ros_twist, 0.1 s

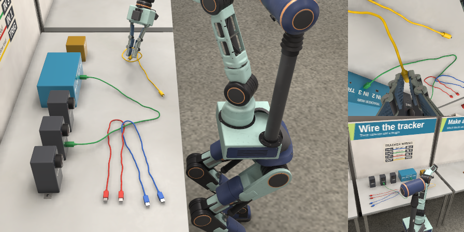R 456 -195 1008, 26 48 -84, -88 48 1, 13. Base. Camera 365 1360 1988, -4 -76 -65, -100 4 2

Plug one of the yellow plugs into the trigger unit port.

twist: {linear: {x: 0.116, y: -0.201, z: -0.028}, angular: {x: 0.03, y: -0.04, z: -1.04}}
gripper: {position: 0.000}
cmd_vel: {linear: {x: 0.000, y: 0.000}, angular: {z: 0.00}}
